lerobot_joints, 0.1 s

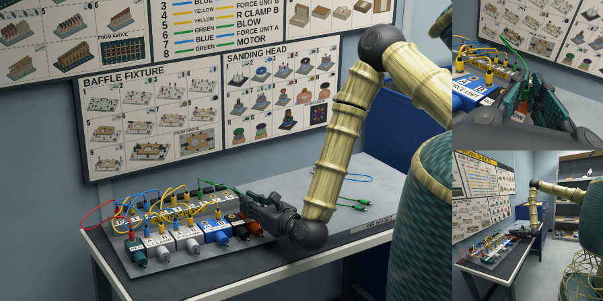R joints 112 14 27 122 -1 95 150, 767 -84 84, 100 1 -3, 1 -100 0, 12. Torso joints 534. Base. Camera -415 921 931, 72 -57 -41, -63 -78 -2
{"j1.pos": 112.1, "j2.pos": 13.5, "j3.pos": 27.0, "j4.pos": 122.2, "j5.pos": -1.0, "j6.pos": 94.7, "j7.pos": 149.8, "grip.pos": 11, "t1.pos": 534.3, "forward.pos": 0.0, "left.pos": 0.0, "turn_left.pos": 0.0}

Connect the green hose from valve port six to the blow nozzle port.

{"j1.pos": 112.9, "j2.pos": 13.9, "j3.pos": 27.2, "j4.pos": 122.7, "j5.pos": -0.4, "j6.pos": 93.4, "j7.pos": 149.5, "grip.pos": 0, "t1.pos": 533.7, "forward.pos": 0.1, "left.pos": 0.0, "turn_left.pos": 0.0}
